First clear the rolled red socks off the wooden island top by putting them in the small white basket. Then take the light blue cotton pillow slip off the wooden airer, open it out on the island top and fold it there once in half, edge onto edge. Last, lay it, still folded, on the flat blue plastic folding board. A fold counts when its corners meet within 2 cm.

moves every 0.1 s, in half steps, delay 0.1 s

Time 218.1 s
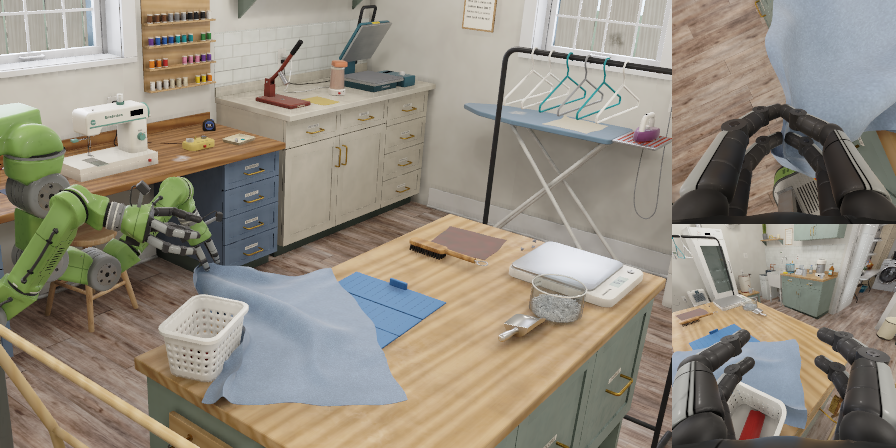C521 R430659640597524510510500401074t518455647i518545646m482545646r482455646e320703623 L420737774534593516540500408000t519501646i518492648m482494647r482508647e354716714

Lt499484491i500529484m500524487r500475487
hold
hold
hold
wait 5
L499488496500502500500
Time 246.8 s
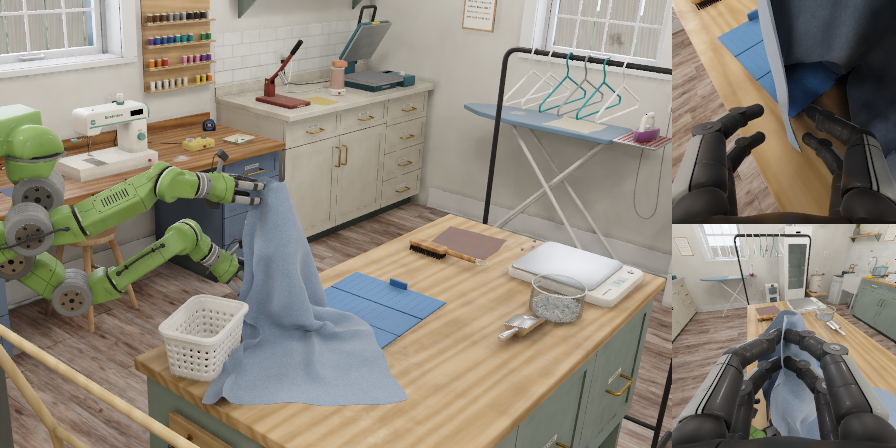C521 R459656707579524557559500419000t519495648i518506646m482504647r482495647e341661642 L457731725569568525523512403042t519529647i518471646m482471647r482530647e348720692

L501492498488496522500t500495500i500505500m500505500r500495500
L499494498492498515500t500495500i500505500m500505500r500495500
L498494499t500495500m500505500r500495500
Lt500495500i500505500m500505500r500495500
Lt500495500i500505500m500505500r500495500
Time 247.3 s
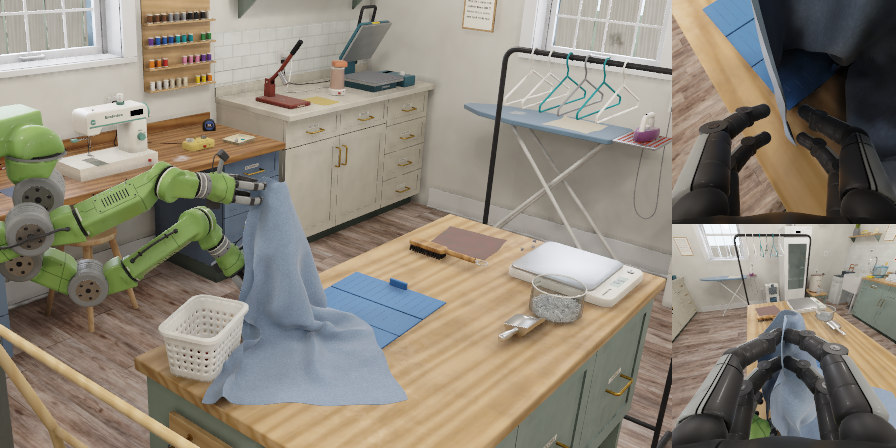C521 R459656707579524557559500419000t519495648i518506646m482504647r482495647e341661642 L457730725559578521523509403027t519521647i518478646m482478646r482522647e354716693

Lt500495500m500505500r500495500
Lt500495500i500505500m500505500r500495500
Lt500495500i500505500m500505500r500495500
Lt500495500m500505500r500495500
Lt500495500i500505500m500505500r500495500
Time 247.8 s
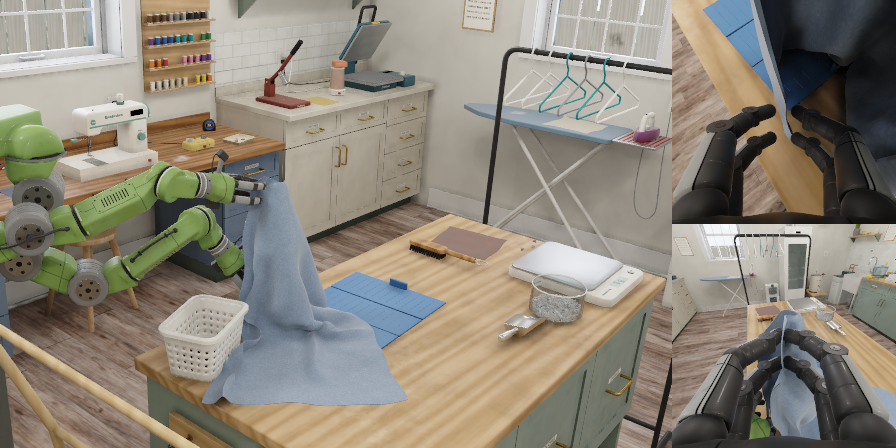C521 R459656707579524557559500419000t519495648i518506646m482504647r482495647e341661642 L457730725559578521523509403013t519513647i518485646m482485647r482515647e354716693

Lt500495500i500505500m500505500r500495500
Lt500495500i500505500m500505500r500495500
Lt500495500i500505500m500505500r500495500
Lt500495500i500505500m500505500r500495500
Lt500495500i500505500m500505500r500495500
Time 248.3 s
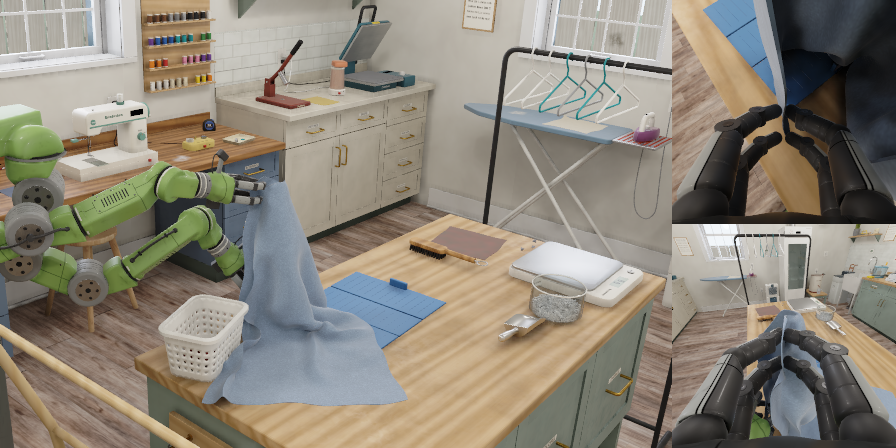C521 R459656707579524557559500419000t519495648i518506646m482504647r482495647e341661642 L457730725559578521523509403001t519507647i518490647m482492647r482508647e354716693

Lt500494499i500507499m500505500r500494500
Lt500494499i500508499m500506500r500494500
Lt500492496i500511495m500509496r500491496
Lt500478488i500530483m500528483r500472483
Lt500466478i500544467m500542467r500458467
Lt500463473i500549460m500546460r500454460
Li500548461m500545461r500455461
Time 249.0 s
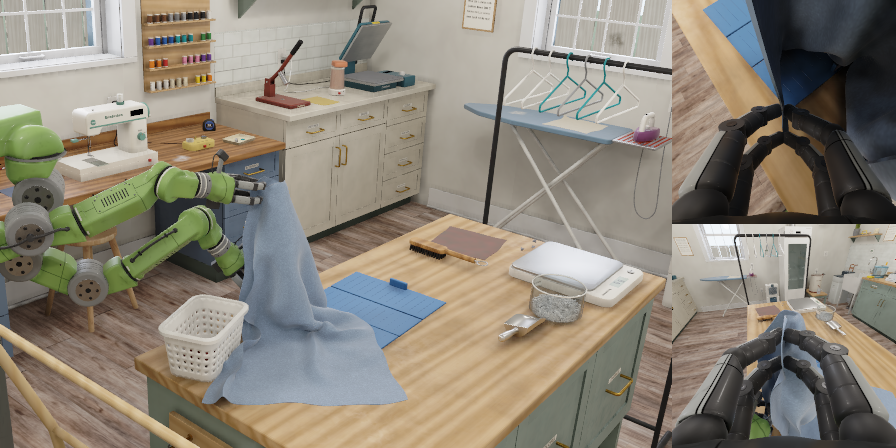C521 R459656707579524557559500419000t519495648i518506646m482504647r482495647e341661642 L457730725559578521523509403000t518504648i518491648m482496647r482505647e354716693

Lm500545462
Lr500455462
Lt500465474
hold
hold
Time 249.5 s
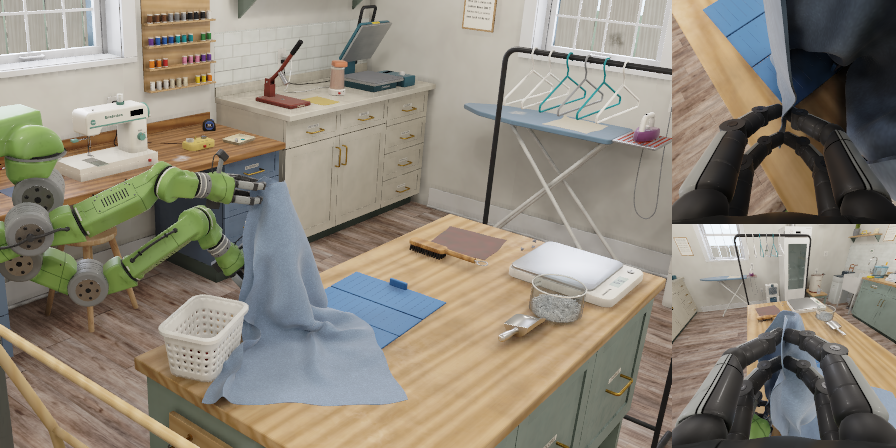C521 R459656707579524557559500419000t519495647i518506646m482504647r482495647e341661642 L457730725559578521523509403000t518503647i518492647m482496647r482505647e354716693

hold
hold
hold
hold
Lt500466475
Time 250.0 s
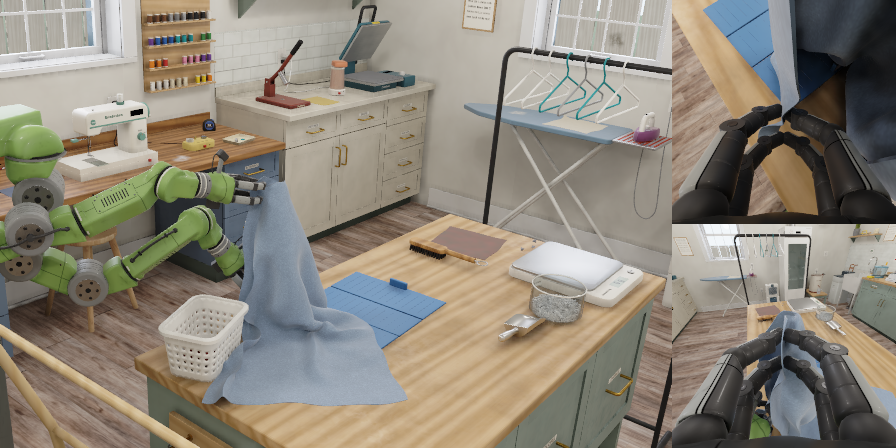C521 R459656707579524557559500419000t519495647i518506646m482504647r482495647e341661642 L457730725559578521523509403000t518502647i518492647m482496647r482505647e354716693

hold
hold
hold
hold
hold
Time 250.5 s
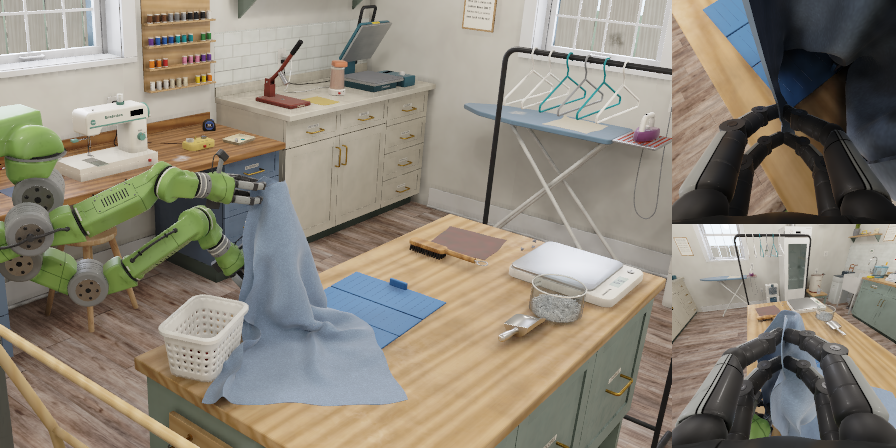C521 R459656707579524557559500419000t519495647i518506646m482504647r482495647e341661642 L457730725559578521523509403000t518502647i518492648m482496647r482505647e354716693

hold
hold
hold
hold
hold
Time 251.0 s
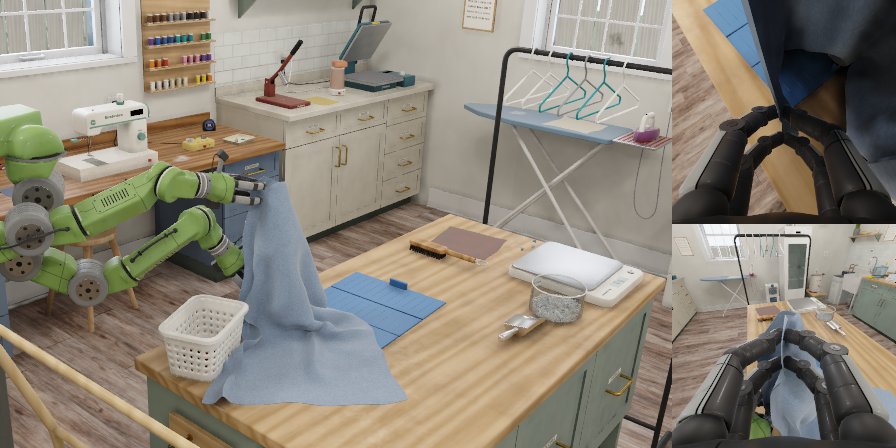C521 R459656707579524557559500419000t519495647i518506646m482504647r482495647e341661642 L457730725559578521523509403000t518502647i518492648m482496647r482505647e354716693

hold
hold
hold
hold
hold
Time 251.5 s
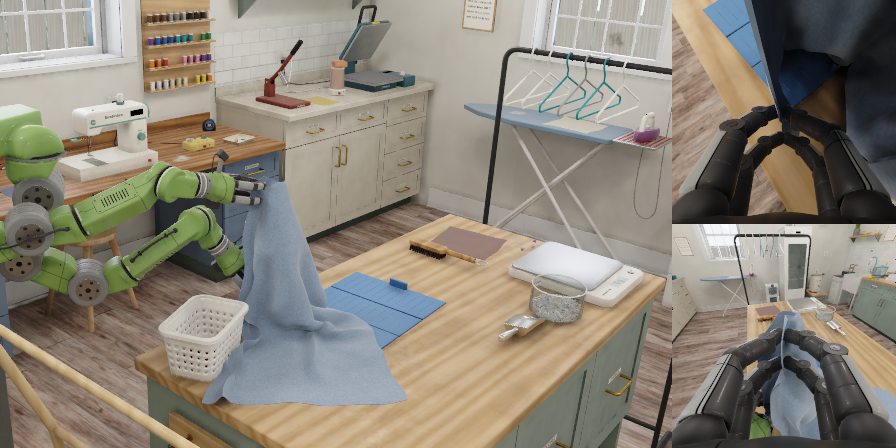C521 R459656707579524557559500419000t519495647i518506646m482504647r482495647e341661642 L457730725559578521523509403000t518502647i518492648m482496647r482505647e354716693

hold
hold
hold
hold
hold
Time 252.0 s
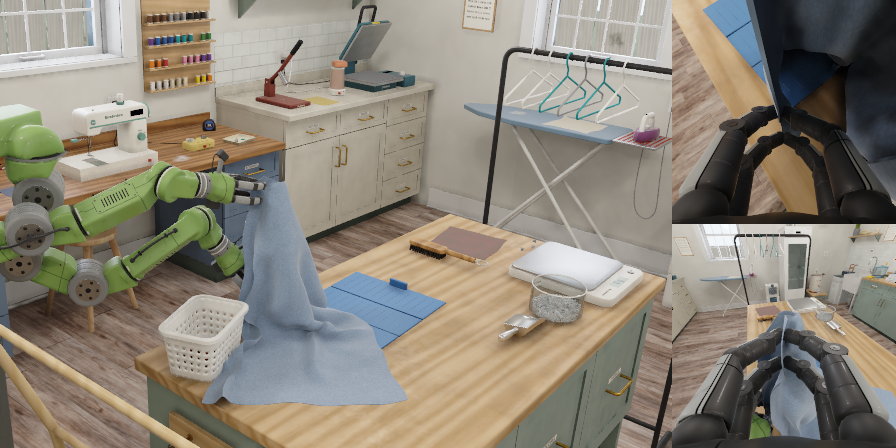C521 R459656707579524557559500419000t519495647i518506646m482504647r482495647e341661642 L457730725559578521523509403000t518502647i518492648m482496647r482505647e354716693

hold
hold
hold
hold
hold
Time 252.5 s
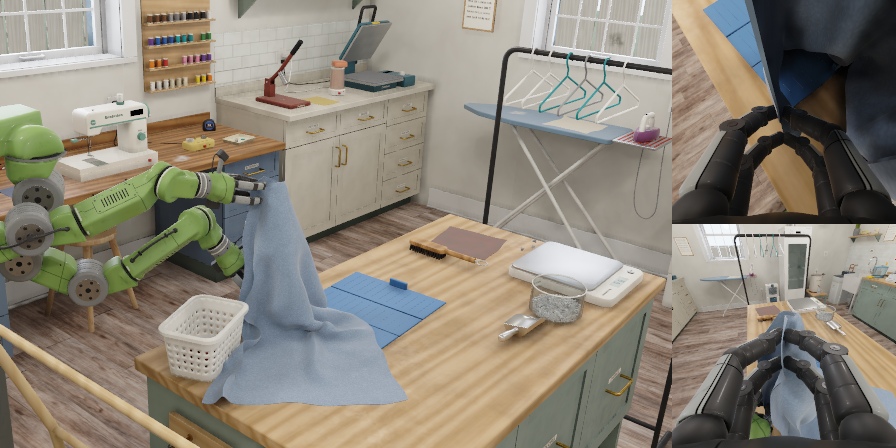C521 R459656707579524557559500419000t519495647i518506646m482504647r482495647e341661642 L457730725559578521523509403000t518502647i518492648m482496647r482505647e354716693

hold
hold
hold
hold
hold
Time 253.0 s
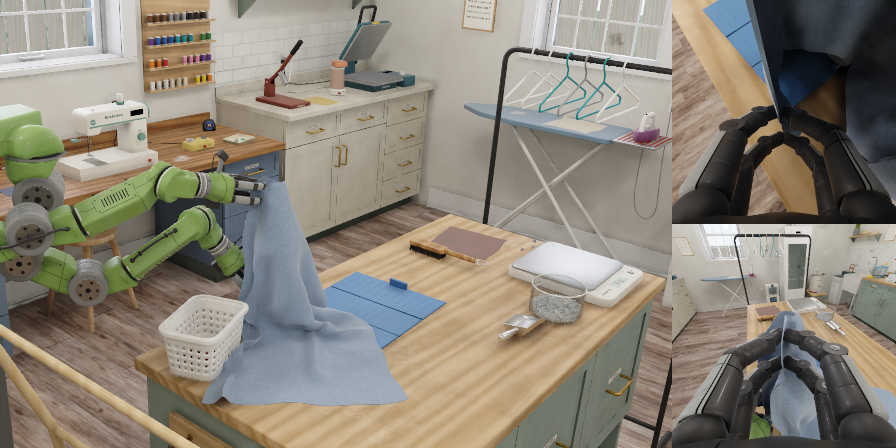C521 R459656707579524557559500419000t519495647i518506646m482504647r482495647e341661642 L457730725559578521523509403000t518502647i518492648m482496647r482505647e354716693

hold
hold
hold
hold
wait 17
L499494504505506503500
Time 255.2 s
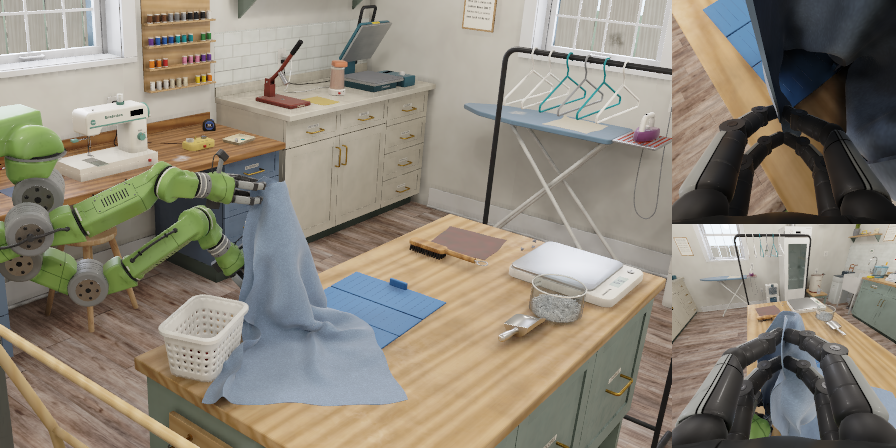C521 R459656707579524557559500419000t519495647i518506646m482504647r482495647e341661642 L457730725559578521523509403000t518502647i518492648m482496647r482505647e354716693

L501488512510514505500
R496498499 L505478526516526512500
L510472535522536519500
R498500499500502500500 L514466542527544521500
L515464545530550524500
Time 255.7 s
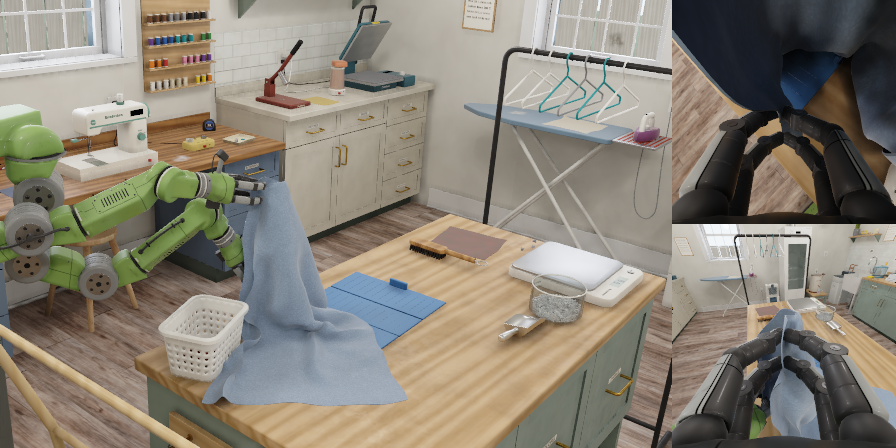C521 R460656706579524556558500419000t519495648i518506646m482504647r482495647e341661642 L460725732554582519496525403000t517502647i518492647m482496647r482505647e362711698

L515462550533552526500
R496498499 L514460548534552523500
L514462546532552524500
R497498497 L515462544532552524500
R497498497500502500500 L517462545531552522500
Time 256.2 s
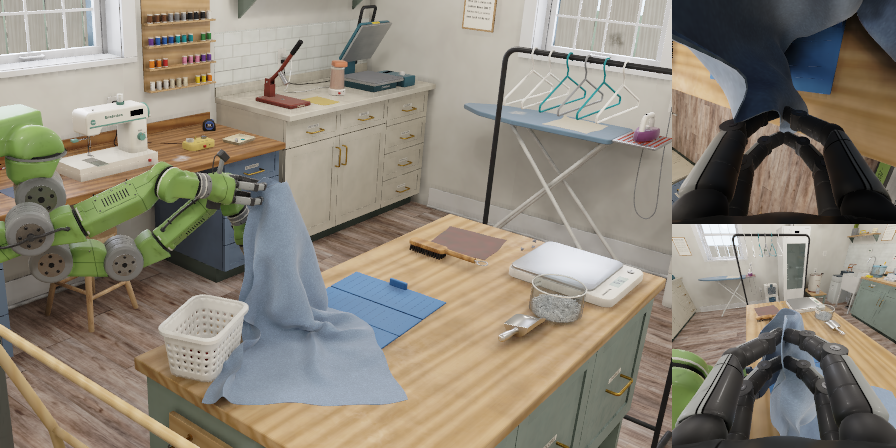C521 R460656706579524556558500418000t519495648i518506646m482504647r482495647e341661642 L465716744545587521447544427000t517502647i518492647m482496647r482505647e375701706

R495500497 L521462542531552522500
R493500498 L527462536533554520500
R492500494 L532460532532556518500t502467476
R493500492 L537462527529556514500
R493500492498502501500 L540462524529558514500
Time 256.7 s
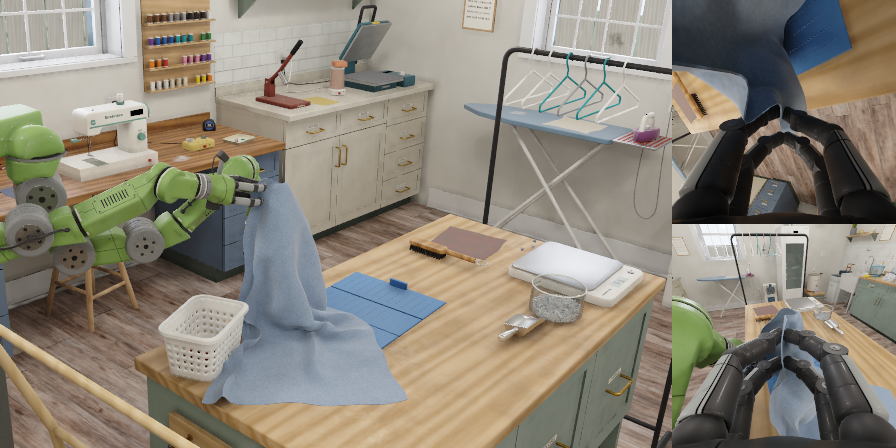C521 R460657705580525555557500418000t519495648i518506646m482504646r482495647e340662642 L473707754540588524415546475000t516502647i518492647m482496647r482505647e387691712

R492498494 L540464522529558514500
R490498495 L540462522529556512500
R492500494 L540462522529556512500
R493498492 L542462523529558512500
R493500492 L542462523529560512500
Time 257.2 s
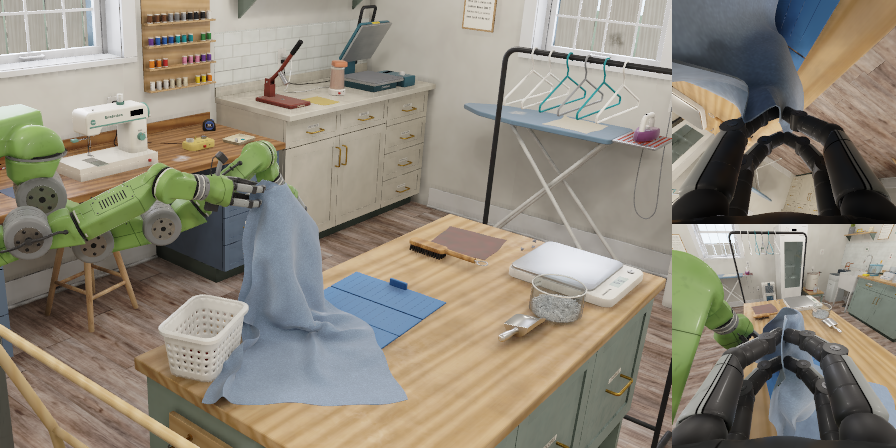C521 R459657704580525554556499417000t519495648i518506646m482504646r482495647e340663641 L485698760541588525411533531000t516502647i518492647m482496647r482505647e397680716

R491500492501502502500 L542462523529558512500
R492500494 L544462522531556512500
R492498494 L547462519533554507500
R491502490501502502500 L553458518538552501500
R490502488503504503500 L561456515543550496500
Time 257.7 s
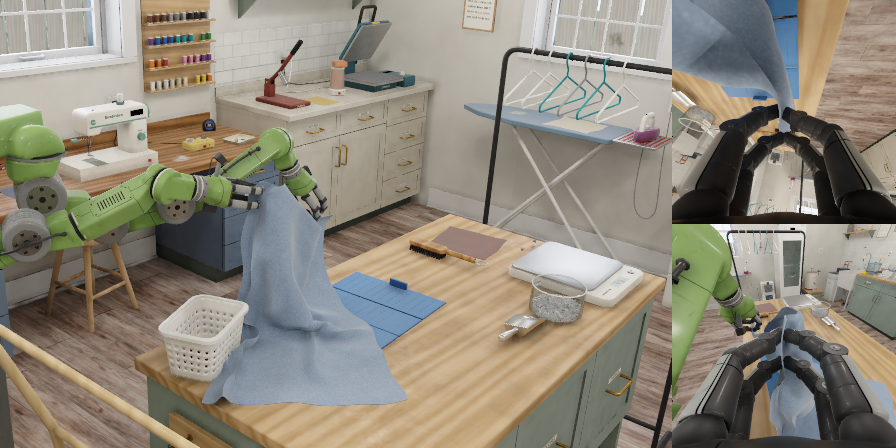C521 R458658702580526554555501417000t519495648i518506646m482504646r482495647e339664641 L498689765546584528436510577000t516502647i518492647m482496647r482505647e404667719

R490502488504506505500 L567454514545550491500
R490500488504506505500 L569456513545548489500
R491500490503504503500 L564458512542544488500t503467476
R491500492503504503500 L555462511538538489500
R494500493 L540472507528528490500
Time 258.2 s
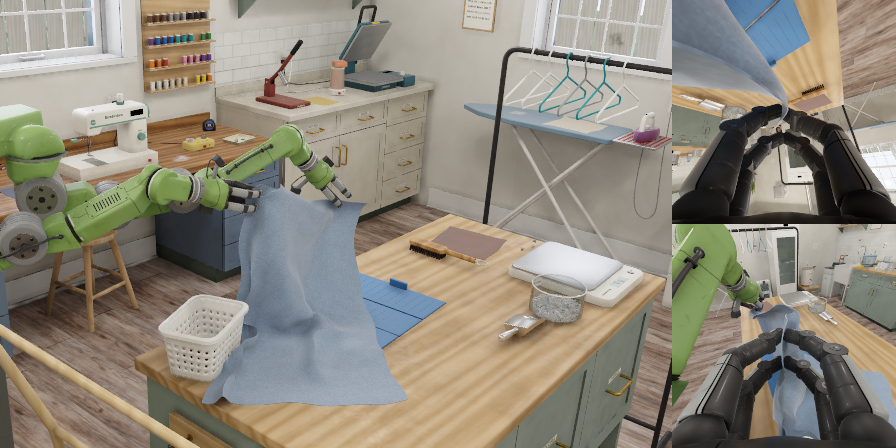C521 R457658700581528551552505415000t519495648i518506646m482504646r482495647e337666640 L516678769564569534472481594000t516502646i518492647m482496647r482505647e408660719

R494500495502502501500 L524482505519518492500
R494500495 L509490502509510495500
hold
hold
hold
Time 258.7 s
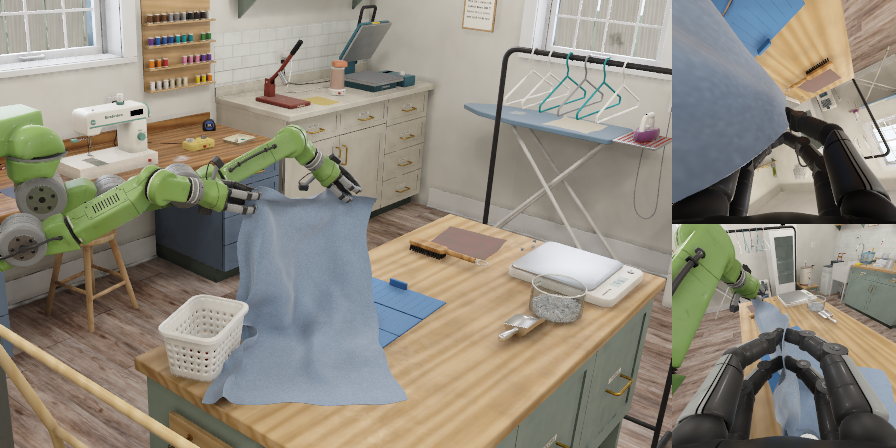C521 R457659699582528551551506414000t519496647i518506646m482504646r482495647e337666640 L520676770569564533479474594000t516502646i518492647m482496647r482505647e408659720

hold
hold
L493498498
hold
hold
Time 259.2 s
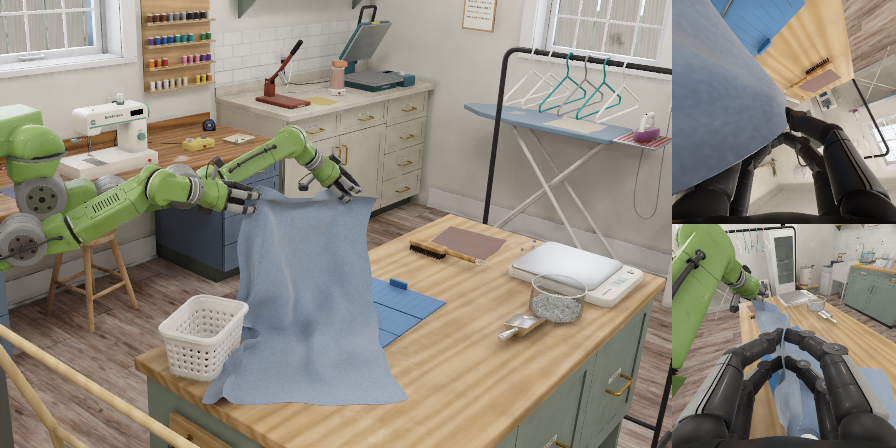C521 R457659699582528551551506414000t519496647i518506646m482504646r482495647e337666640 L520676770569564533479474594000t516502646i518492647m482496647r482505647e408659720

hold
hold
hold
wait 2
R494502500 L493502498
R494514500e503510503 L493514498e501514502
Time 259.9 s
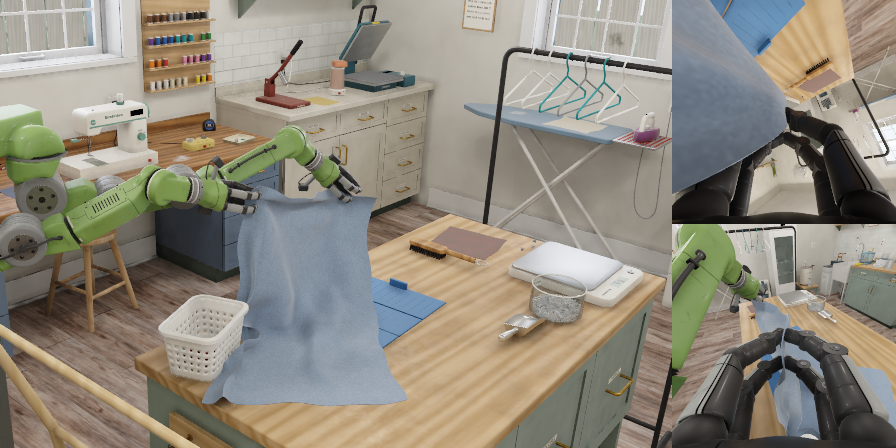C521 R457659699582528551551506414000t519496647i518506646m482504646r482495647e337666640 L520676770569564533479474594000t516502646i518492647m482496647r482505647e408659720

R496532499e503528503 L493532498e502532501
R496548499e505544503 L494548500e502546501
R498554499e502550501 L496552499e502548501
R496552499e502550501 L496552499e501548502
R496546499e502544501 L493544498e500542500
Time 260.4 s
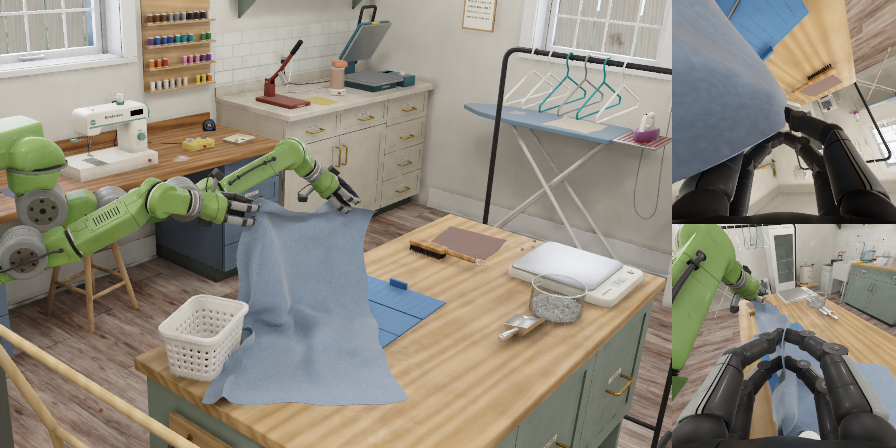C521 R457670699582528551551506414000t519496647i518506646m482504646r482495647e337678640 L520687770569564533479474594000t516502646i518492647m482496647r482505647e408672720

R493532498e505534503 L493532498e501530502
R493516498e505518503 L493514498e502514501
hold
hold
hold
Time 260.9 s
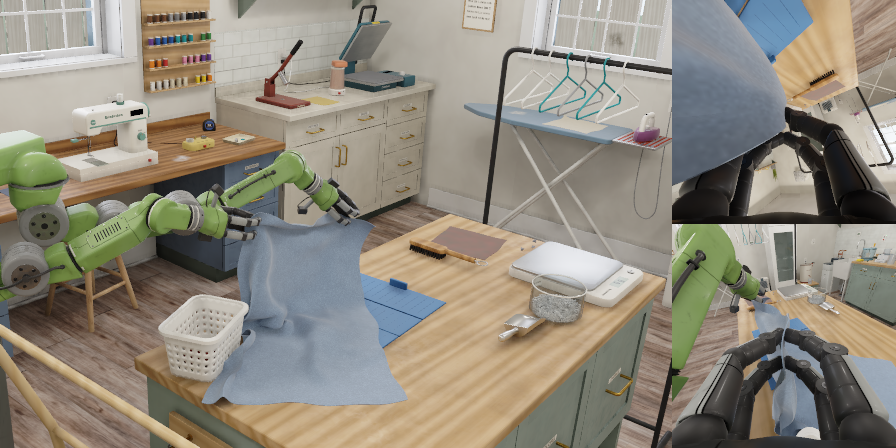C521 R457675699582527551551506414000t519496647i518506646m482504646r482495647e337683640 L520693770569564533479474594000t516502646i518492647m482496647r482505647e409677720

hold
hold
hold
hold
hold
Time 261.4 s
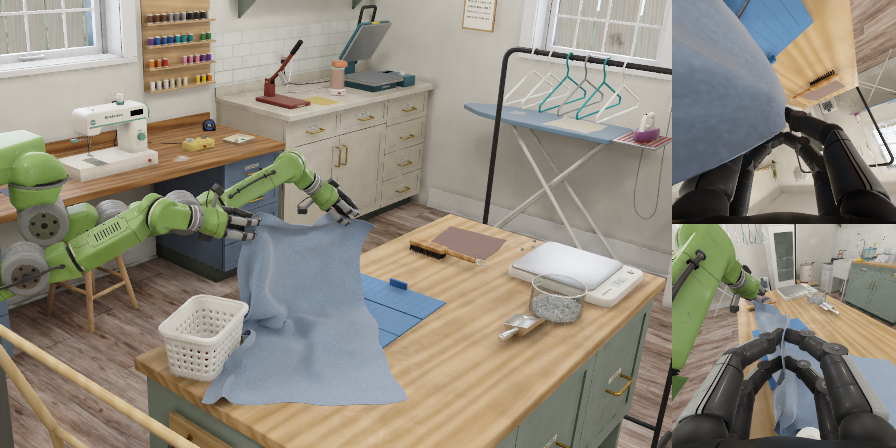C521 R457676699582528551551506414000t519496647i518506646m482504646r482495647e337683640 L520693770569564533479474594000t516502646i518492647m482496647r482505647e409677720

hold
hold
R494500495501502502500 L495496491
R490504488502504501500 L499494482502502501500
R485512477505506503500 L504490463503506503500
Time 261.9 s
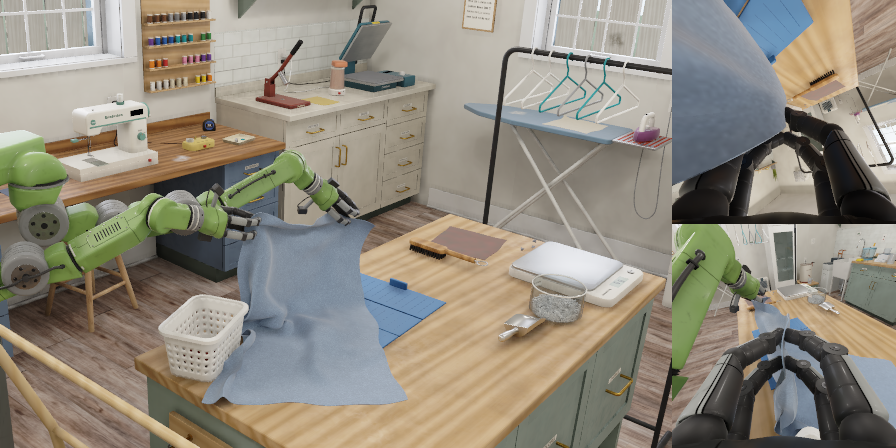C521 R457676699582528550550507414000t519496647i518506646m482504646r482495647e336684639 L520692769569564533479474594000t516502646i518492647m482496647r482505647e409677719

R482518466506508507500 L508486448503508503500
R479522458509512508500 L510482436505510503500
R479524456509512508500 L511482430505512503500
R479526456509512508500 L513482430506512505500
R479524456509514508500 L513484430504512505500
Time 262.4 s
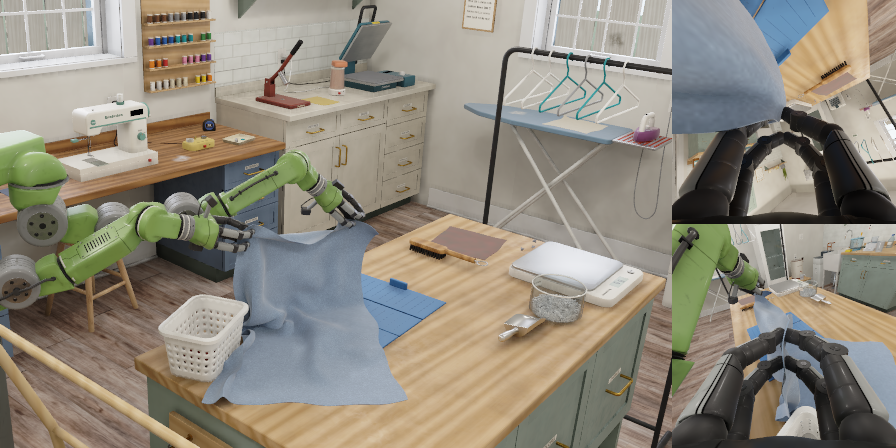C521 R453682689584530545542515411000t519496647i518506646m482504646r482495647e331692635 L524689754570565530488470595000t516502646i518492647m482496647r482505647e411676712

R479526456509514508500 L510490426505512503500
R481524456506514507500 L508496427505512503500
R481524456506514507500 L507502425505512503500
R481522456506514507500 L507502425506514500500
R481524456506514507500 L505508426506514500500
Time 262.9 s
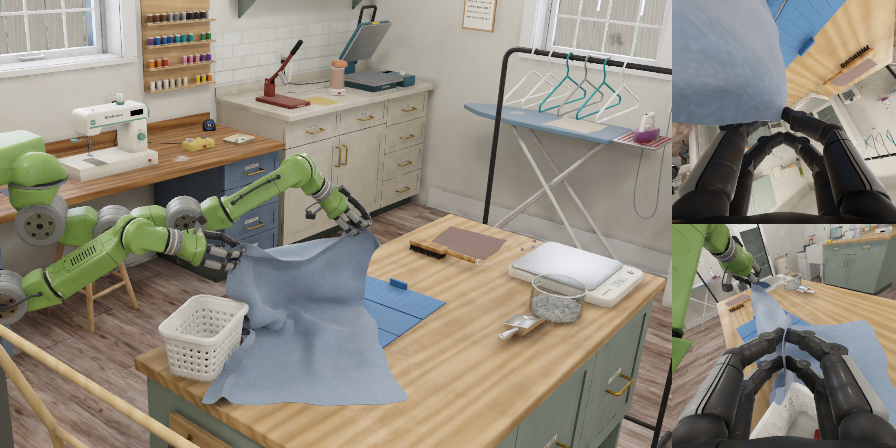C521 R448688677587532537530524408000t519496647i518506646m482504646r482495647e325699631 L527688735571566526498465594000t516502646i518492647m482496647r482505647e413678703

R481522458506514505500 L506506427507514502500
R481524456506514505500 L505506426505512503500
R480522454506514507500 L505506426505512503500
R483522455506514507500 L506506427507514502500
R481522458506514505500 L506506427506514500500
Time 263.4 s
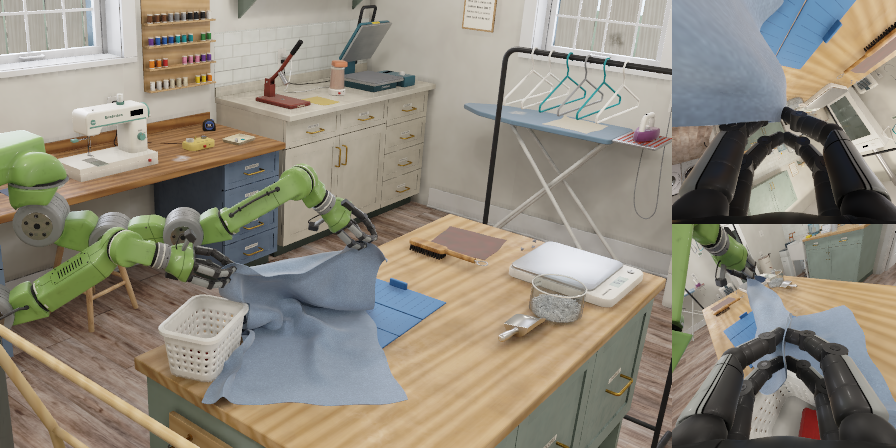C521 R444695666589535528517530406000t519496647i518506646m482504646r482495647e320705627 L530690716572566521510460591000t516502646i518492647m482496647r482505647e414680695

R482522461506512505500 L505506432504512501500
R483518463506512505500 L505504440504510501500
R488512472504510505500 L502500458504508501500
R491508484 L499502475502506501500
R494502493 L497500490
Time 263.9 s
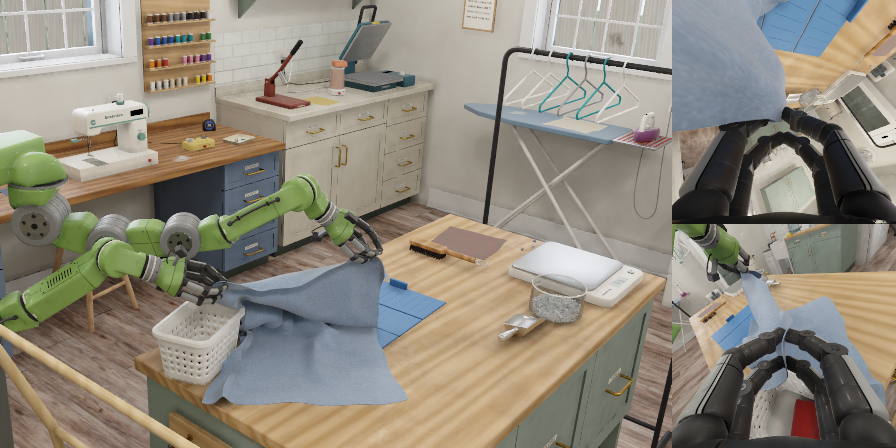C521 R441700657590538521507535406000t519496647i518506646m482504646r482495647e316708625 L532692701573566517518457588000t516502646i518492647m482496647r482505647e414680689

L498498499
hold
L496496501
hold
hold
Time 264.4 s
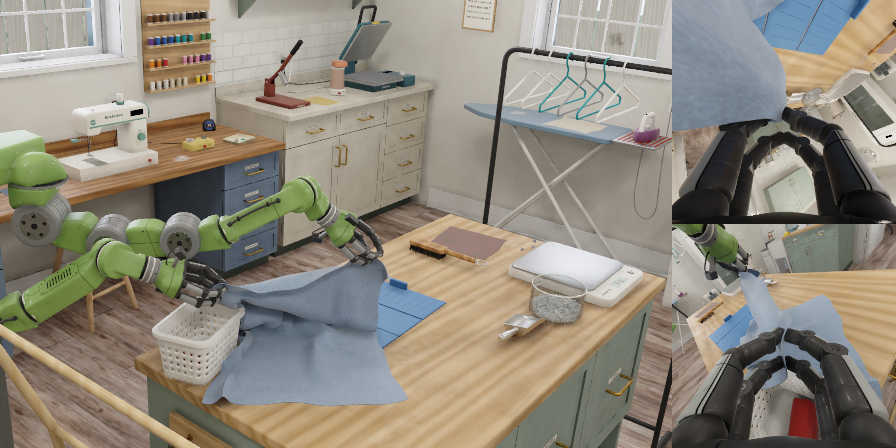C521 R441700656590538520507534406000t519496647i518506646m482504646r482495647e316708625 L532692700573566516519457588000t516502646i518492647m482496647r482505647e414680688

hold
hold
hold
hold
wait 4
R494500495502502499500 L496500495502502499500
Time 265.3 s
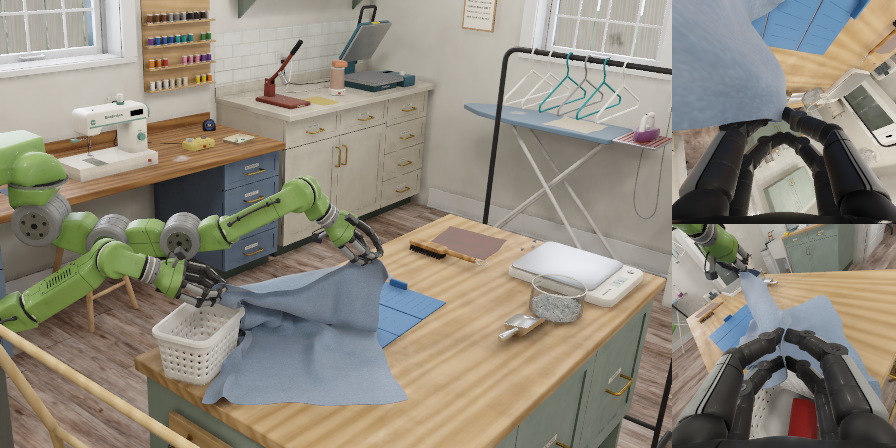C521 R441700656590538520507534406000t519496647i518506646m482504646r482495647e316708625 L532692700573566516519457588000t516502646i518492647m482496647r482505647e414680688

R495504491 L498504486504504499500
R495510483502506501500 L500510471503506497500
R496514474502508501500 L502514456505510496500
R497518468505510503500 L505520444506512498500
R496520466505510503500 L505522440508512498500
